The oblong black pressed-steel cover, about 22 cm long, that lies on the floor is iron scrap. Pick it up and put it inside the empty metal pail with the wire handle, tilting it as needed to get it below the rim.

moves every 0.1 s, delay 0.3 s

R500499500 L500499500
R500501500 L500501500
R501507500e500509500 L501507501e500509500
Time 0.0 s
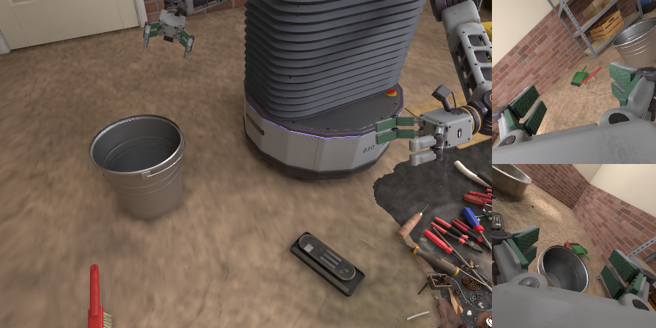C544 R439613498502515401406466493112e520587610 L574609380404515476482536592112e638575490

R501513500e500516501 L501513501e500515501
R501514501e500517501 L500513500e501516500
R500506501e500510500 L500506500e501510500
hold
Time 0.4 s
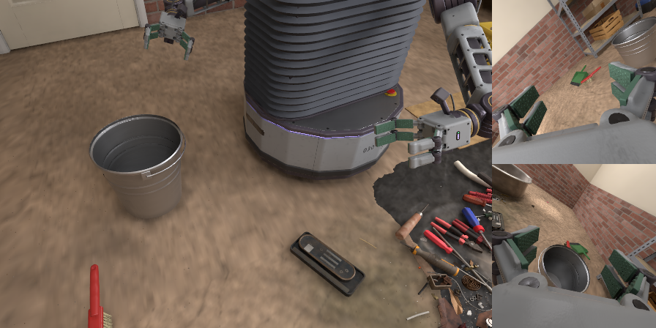C544 R439616498502516401406466493112e520588610 L574612380404515476482536592112e638576490

hold
hold
hold
hold
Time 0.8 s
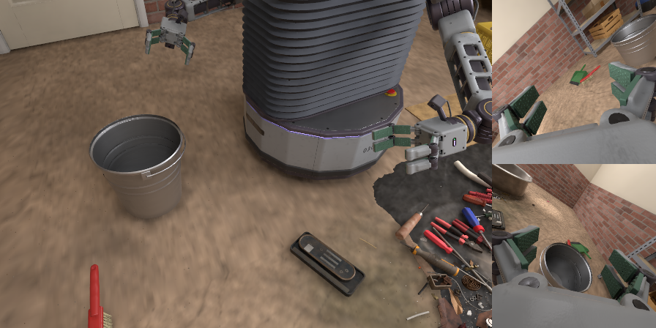C544 R439618498502515401406466493112e520593611 L574615380404515476482536591112e639581490

L499504500500501498500
L498510500499503494500
L497517500499505490500
L495522500499506487500
L494527500499507484500
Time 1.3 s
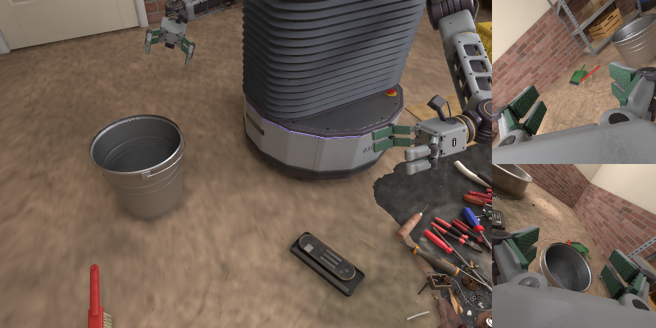C544 R439619498502516401406466493112e520593610 L573616380404516476483536592112e639581490

L494529500500507483500
L495530500500507483500
L495530500499508483500
L495530500499508483500
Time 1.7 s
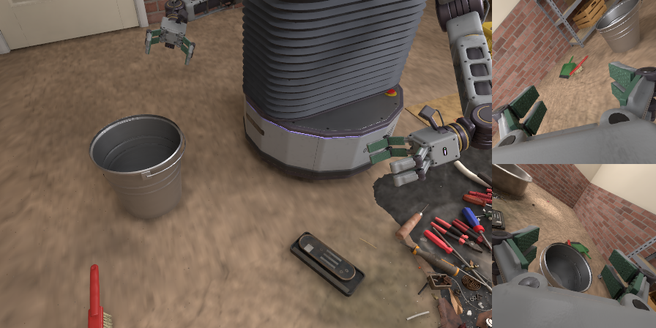C544 R439619498502516401406466493112e520593610 L571626379407533484499540592112e643580484

L494531500499507483500
L494532500499507483500
L495532500499507482500
L495533499499508482500
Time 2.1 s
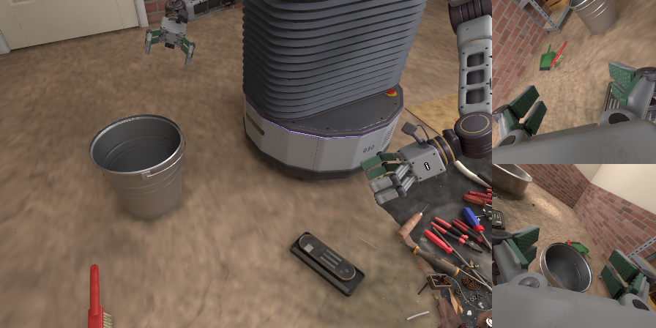C544 R439619498502516401406466493112e520593610 L569640379417556494519538591112e647578473

L494534499499508483500
L494536500499507483500
L495538500498507483500
L495540499498508483500
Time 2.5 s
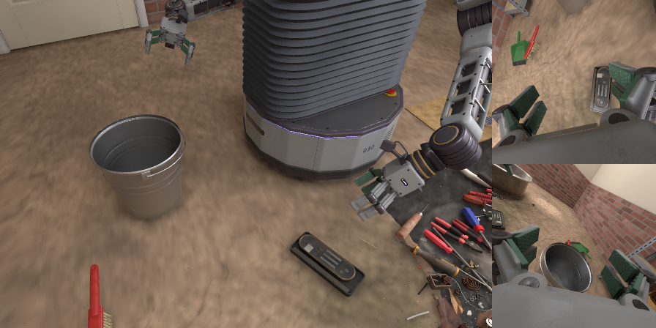C544 R439619498502516401406466493112e520593611 L566655379434575502538532587112e648578461

L495543499499508483500
L495546499499507483500
L494549500499507483500
L494550500498507484500
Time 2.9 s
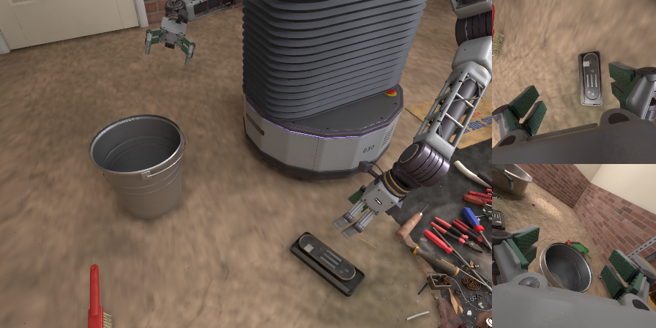C544 R439619498502516401406466493112e520593611 L563673378455589507555521581112e642580449

L494549501498506487500
L495545502499504491500
L495540503499503494500
L496531503499501496500
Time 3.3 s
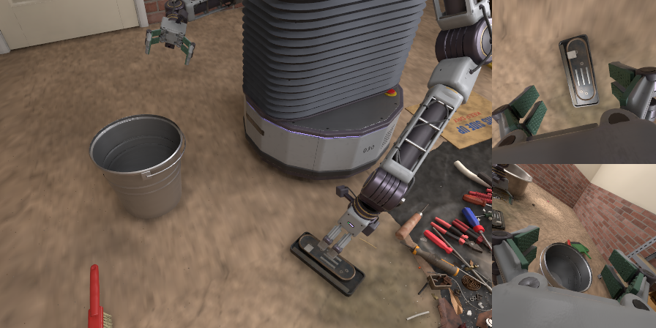C544 R439619498502516401406466493112e520593611 L561695378479597510567507574112e626585438

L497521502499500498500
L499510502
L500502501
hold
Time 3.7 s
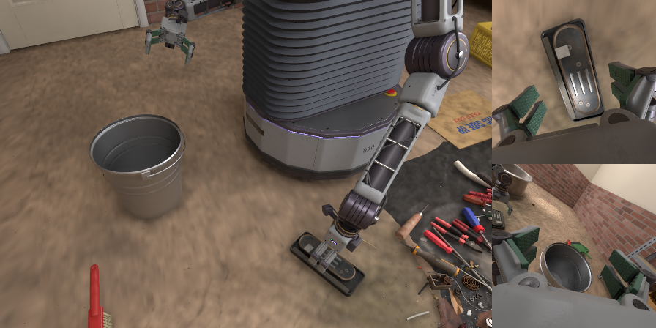C544 R439619498502516401406466493112e520593611 L559714379490599510571500571112e609590434

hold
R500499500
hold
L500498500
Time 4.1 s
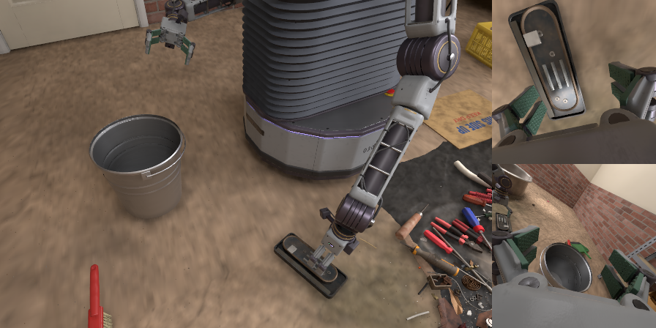C544 R439619498502516401406466493112e520593611 L559717379490599510571500571112e605590434

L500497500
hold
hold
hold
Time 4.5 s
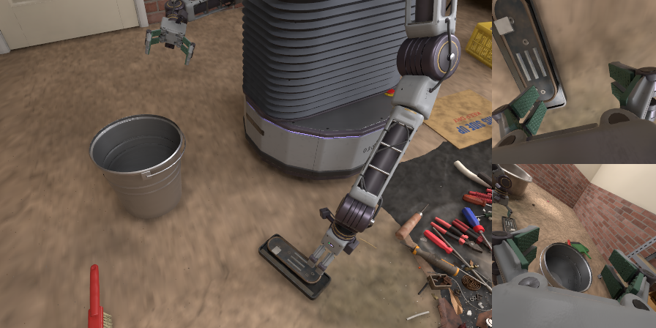C544 R439619498502516401406466493112e520593611 L559716379490599510571500571112e605590434

L493494500498500499500
L483489500495500498500
L470488500491500497500
L460491500488500496500
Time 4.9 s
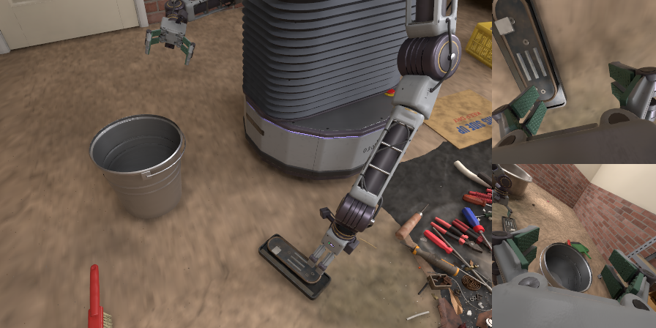C544 R439619498502516401406466493112e520593610 L558716379490599509571500571112e606590434

L453498500487501495500
L455507500487500495500
L471515499491500497500
L489520498
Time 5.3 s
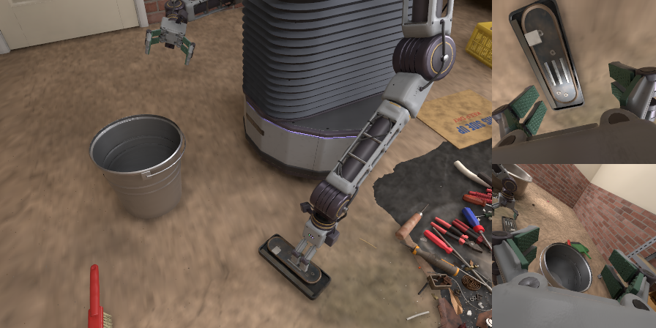C544 R439619498502516401406466493112e520593611 L544712379495600495571507570112e604591436

L498521497
L499518498
L500513499
L501506500
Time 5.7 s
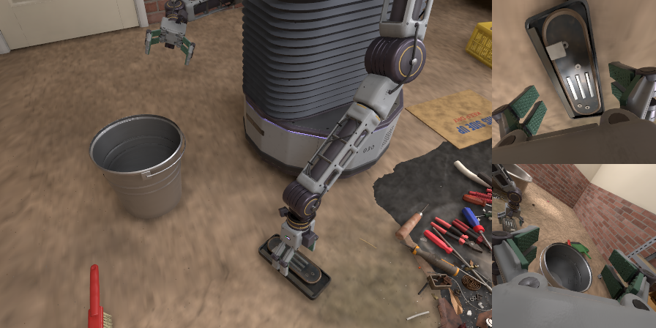C544 R439619498502516401406466493112e520593610 L534720378499599486571511569112e587592436

L500501500
hold
L500498500500500499460
L500498501500500499460
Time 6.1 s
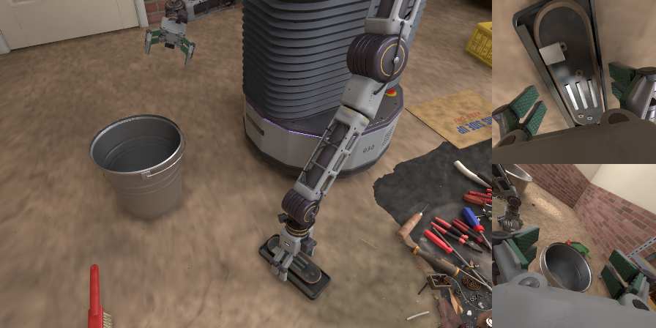C544 R439619498502516401406466493112e520593611 L534726378499599485571511569112e575590433

L500498500500500500460
L501498500500500500460
L500499499499500501490
L500499500499500501490
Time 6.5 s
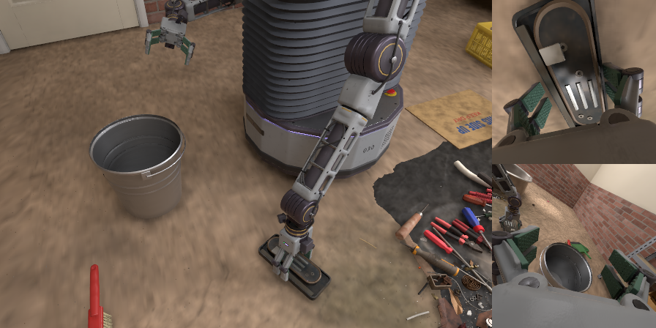C544 R439619498502516401406466493112e520593611 L534726378500599486572510569088e574589433

L501499500499500501490
L504499504
L510499509
L518499516
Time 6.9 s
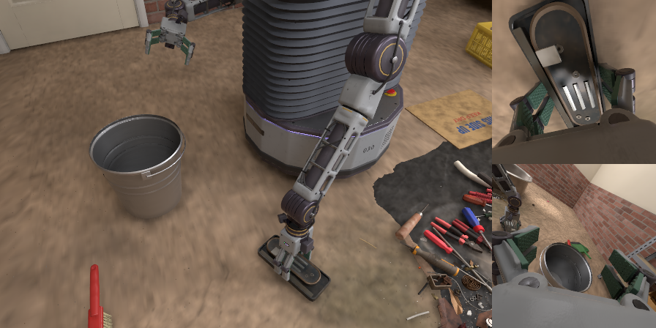C544 R439619498502515401406466493112e520593611 L534726378500599486572510569087e574589433

L523499520e540508514
L521499519e534505511
L516499514500500500525
L509499507
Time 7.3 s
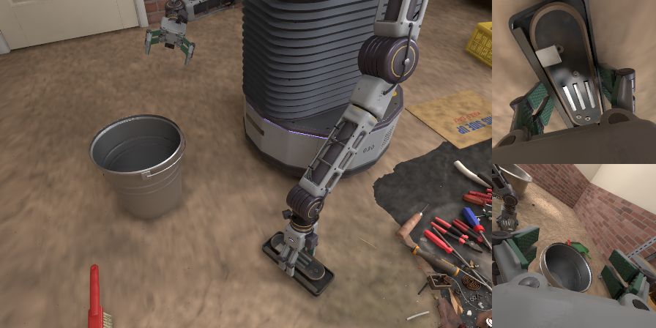C544 R439619498502515401406466493112e520593611 L539725382500599486571510569087e583592436

L503499502
hold
hold
hold
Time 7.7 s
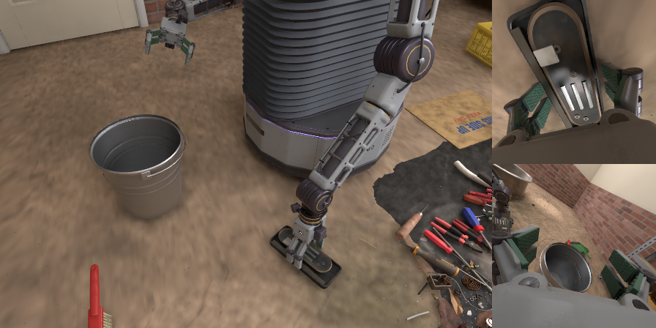C544 R439619498502515401406466493112e520592610 L544726387500599486571510569104e594594440

L500498500
L500493500
L500487500
L500479500500500498500
L500474501500500496500
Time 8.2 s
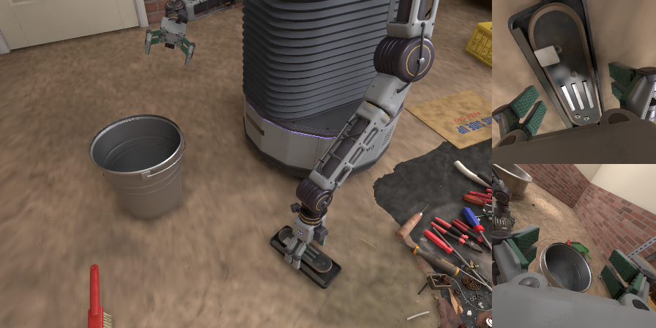C544 R439619498502516401406466493112e520592610 L544725387500599486571510569112e594594440

L498482501499500493500
L498494502499500491500
L497500502500500492500
L499501501500499494500
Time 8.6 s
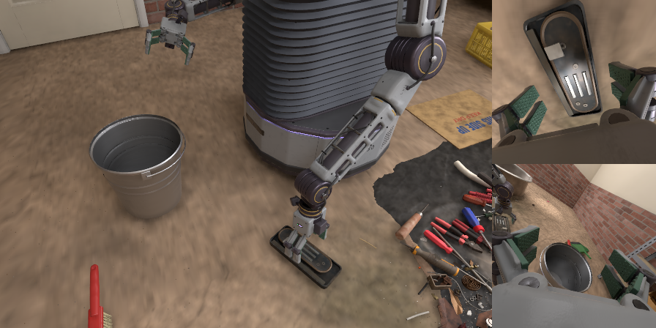C544 R439619498502515401406466493112e520592610 L544716387503599485572508569112e602593442

L499500501
L499499501500500499500
hold
L500498500
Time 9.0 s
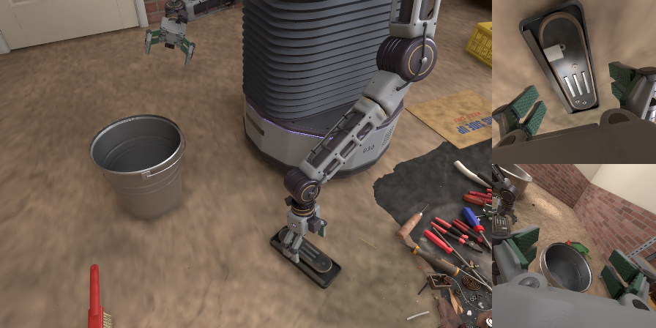C544 R439619498502516401406466493112e520592610 L543717388514598485572501570112e596594441

L501499500
L500504499
L500509498
L500514496
L500518495
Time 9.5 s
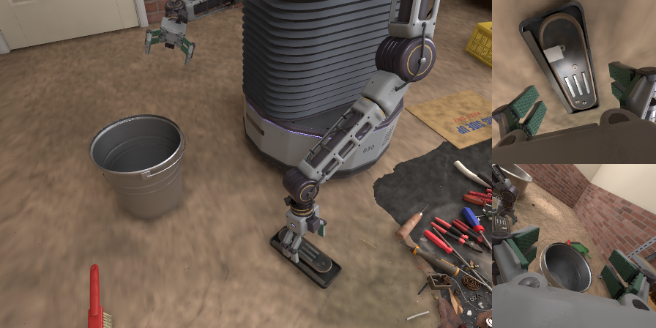C544 R439619498502516401406466493112e520592610 L543717388514598485572500570112e595594441

L500516496
L501511498
L501504499
L501500500
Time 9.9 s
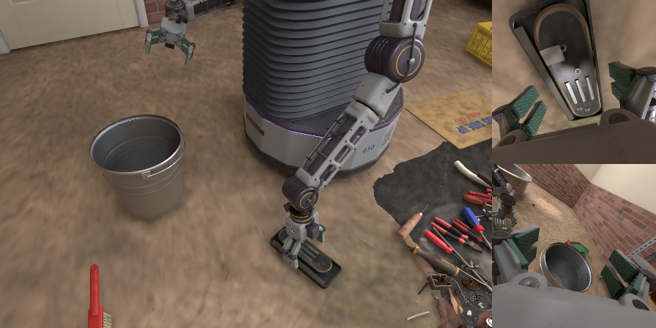C544 R439619498502516401406466493112e520592610 L543724386514598485572500570112e586593439

hold
L500498500500499500460
L500498500500499500460
L500498500500500500460
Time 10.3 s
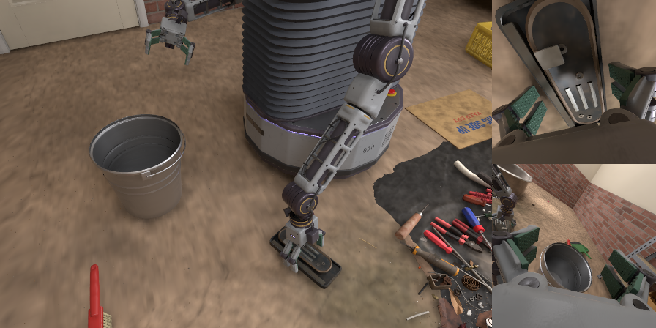C544 R439619498502516401406466493112e520592610 L543727386514598485572500570112e580592438

L500499500500500500460
L501501501500500500460
L502501501500500499490
R501498500500500500460 L502501501500500499490
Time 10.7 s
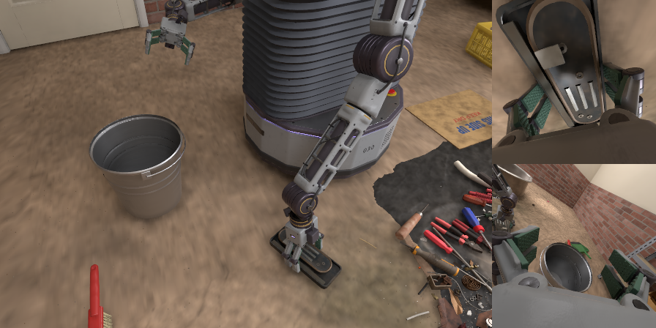C544 R439619498502515401406466493112e520592610 L543727386514598485571500570091e581592438

R502497500500501498460 L500495503500501500490
R504496500501503495460 L498488505
R506494500501504493462 L494478506
R507493500502505492500 L492471507501501501500
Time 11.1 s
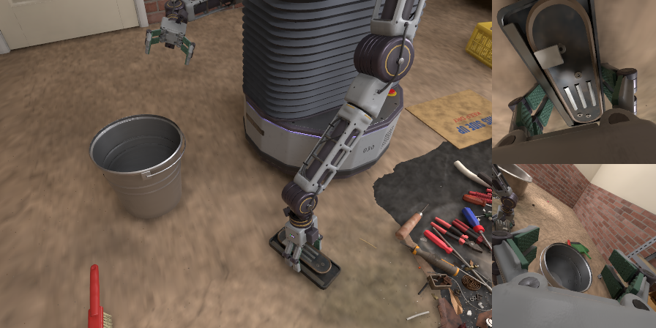C544 R439619498502515401406467493110e520592610 L543726386514598485571500570089e581592438

R507493500502506490500 L491468509502502501500
R508493501502507488500 L489464512503502501500e527500502
R509492500503508487500 L486461515503503502500
R511491500503509486500 L482460518504505503500
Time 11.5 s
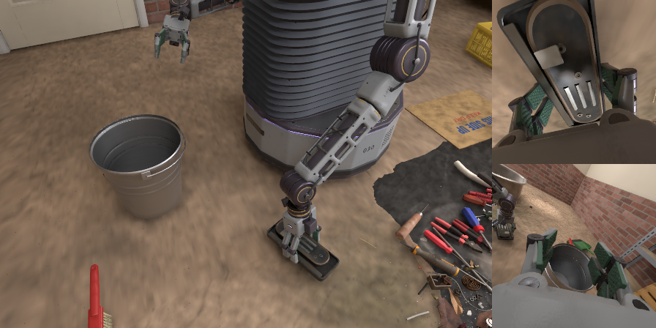C544 R442617498497518402403478499068e523592613 L541717389513598486573500569089e592594441

R511491500503509485500 L479460521505506503500
R511492500503509484500 L475462525506506503500
R511492500503509485500 L472464528507507504500
R512491499503509485500 L470466530508509505500e501500500
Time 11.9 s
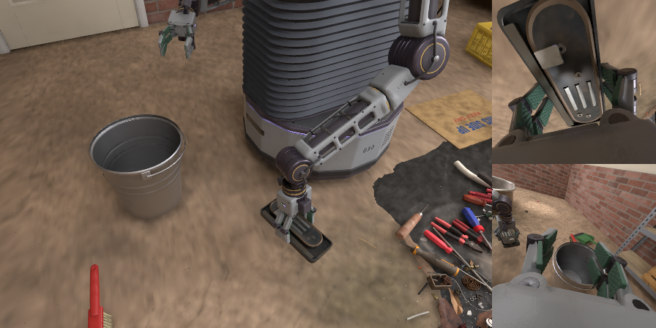C544 R446614498489524404401498511068e526590619 L534701396509599490577499564089e604593443

R512492499503509485500 L469468531508510505500e498500499
R511492500503509484500 L468469532508510505500e495501500
R511492500503509484500 L467468533509509506500
R511492500503509485500 L468467532509509506500
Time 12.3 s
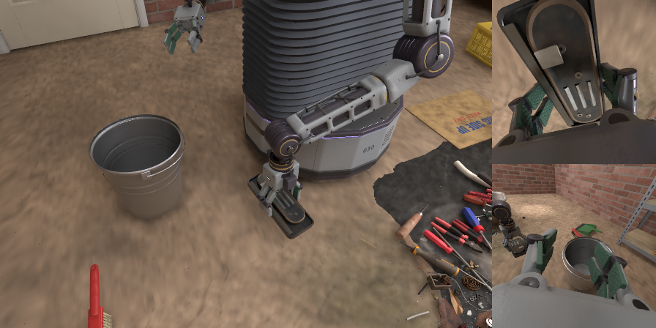C544 R451611498483532407405520525068e528587625 L522686408502600499584498554089e607593444

R512492499503509485500 L468467532509510506500
R512493499503509484500 L469468532508510505500
R511493499503509484500 L469468532508510505500
R511494500503508485500 L469468531509509505500
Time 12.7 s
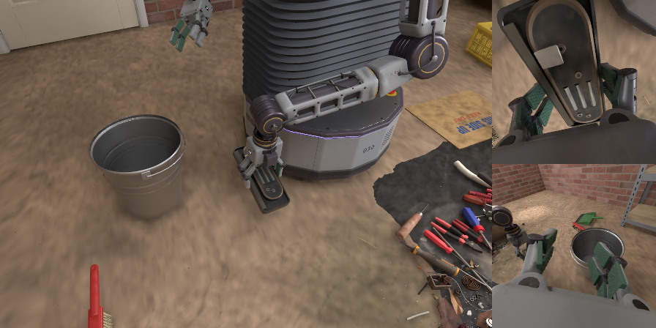C544 R455608498479541411417539538068e534588623 L508673422495599512591500542089e605594445

R511493500503508485500 L469467531509509506500
R512493499503509485500 L469467532508510506500
R512493499503509485500 L469467532508510506500
R512493499503509484500 L469467532509509505500e475500501
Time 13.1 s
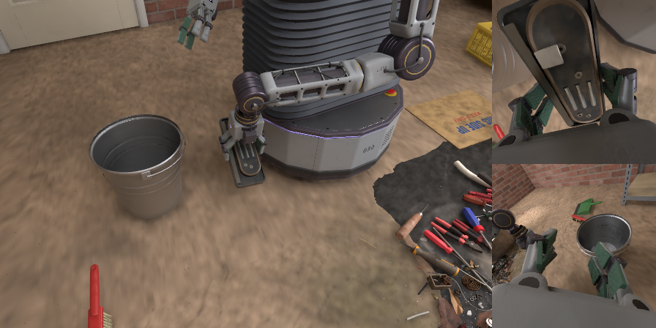C544 R460606497478551416434555551068e542591616 L495660436490596525596502528089e598595446

R511494500503509484500 L470468532508509505500
R511493499504509485500 L470467532508509506500
R512493499504508485500 L471468531508509506500
R512494499503508486500 L473470528508509505500
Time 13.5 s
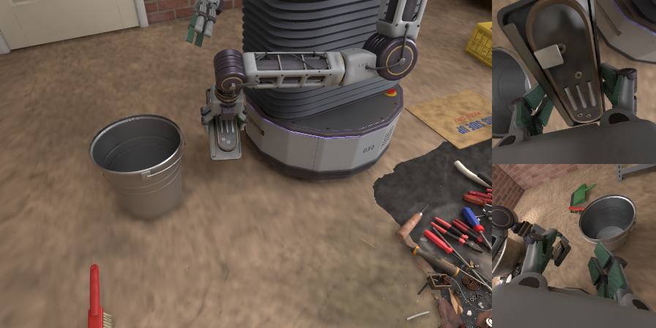C544 R465603497480559422456566561068e548593609 L481647450487591538599508515089e588596447

R511495500503507487500 L476474524507508504500
R508496500502506490500 L483479518505505503500
R505496499501504493500 L489486513503503502500
R503498500 L495492506
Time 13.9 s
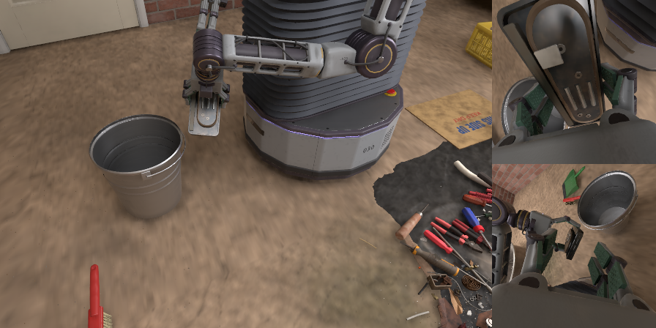C544 R470601497484567427480570569067e552594601 L469634463486585550599515502089e576595450

L498496502501501501500
hold
hold
hold
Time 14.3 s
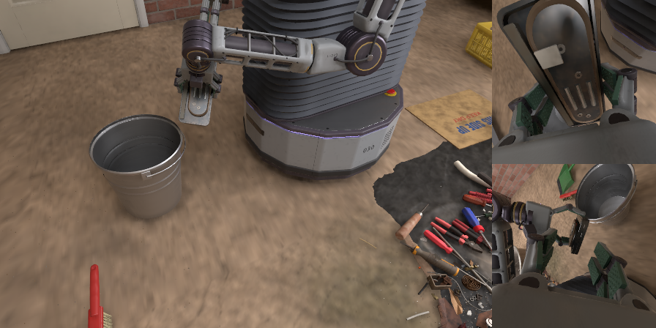C544 R472600497487569429489570571068e553595597 L464630467487583554599517498089e571594451

hold
R501498500
hold
R501498500
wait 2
R499504496
R497510491
R496516485500500501500
R495520481e483503502
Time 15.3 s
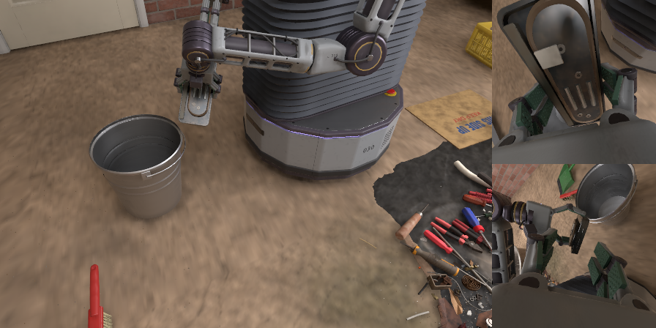C544 R472600496487569429489570571068e553595597 L464630467487583555598517498089e571594451

R496520480500500501500e480503504
R496518482e481502504
R498514486e481501505
R498510489e486501502
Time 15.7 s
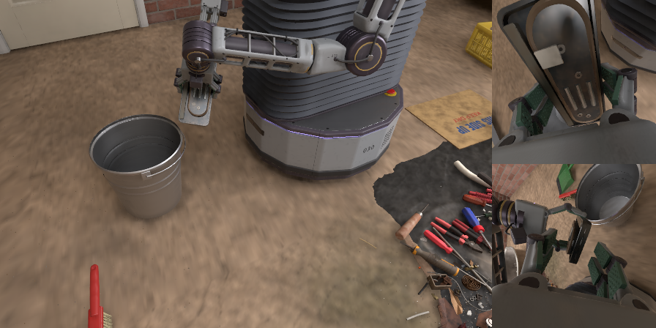C544 R470608489486570429488570571068e549596596 L464630467487583555598517498089e571594451

R500505494
hold
hold
R500498501500500500460
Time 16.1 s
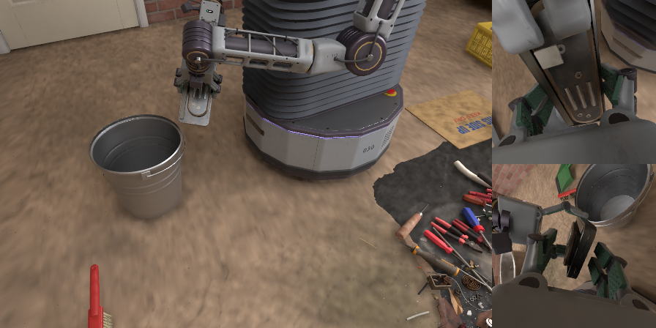C544 R468614483486569429488570571068e542596597 L464630467487583555598517498089e571594451

R500499500500500500460
R500499500500500501460
R500499500500500501460
R501498501500500500460
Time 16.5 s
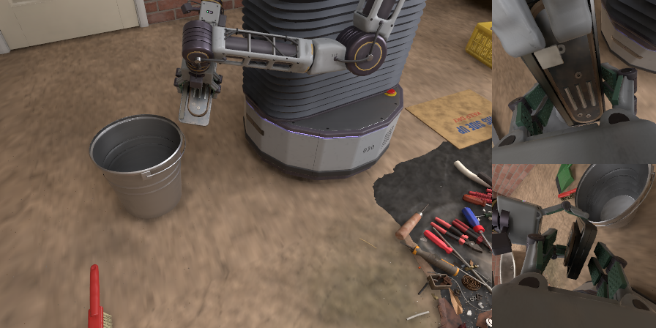C544 R468614483486569429488570571064e542596597 L464630467487583555598517498089e571594451

R501498500
hold
hold
L501499501499500499522
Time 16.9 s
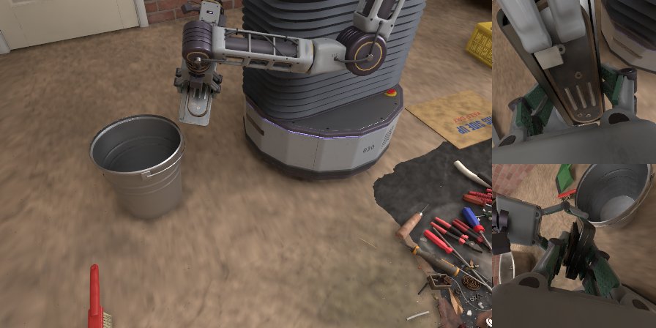C544 R468615483486570430488569571027e542596597 L464630467486582555598517498089e571594451

hold
hold
hold
L500497499
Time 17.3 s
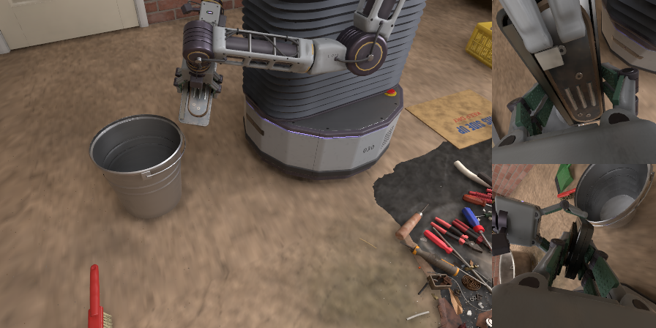C544 R469615483486570430488569571024e542596597 L464630467486583555598517499097e571594451

L502489494
R499496500 L504480487
R495491499500501499500 L506469478
R489487497502503498500 L509461472e499495481
